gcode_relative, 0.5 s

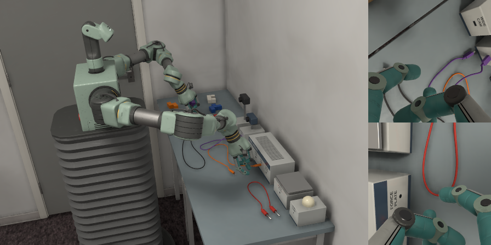R 587 -317 92, 38 -20 -90, -80 43 -43, 31, tips 0 28 102, 19 11 146, -18 10 147. L 479 176 139, 47 -2 -88, 88 -5 47, 32, tips 0 -29 103, 18 -10 146, -19 -10 146. Base. Camera 123 -1620 1033, 14 88 -46, 98 -19 -7

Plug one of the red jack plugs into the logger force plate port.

T1 G91 G1 X18.1 Y-99.4 Z-17.3 A-1.3 B-1.5 C-35.3 S30.7
T2 G91 G1 X0.3 Y0.0 Z-0.2 A0.0 B0.0 C0.0 S31.9
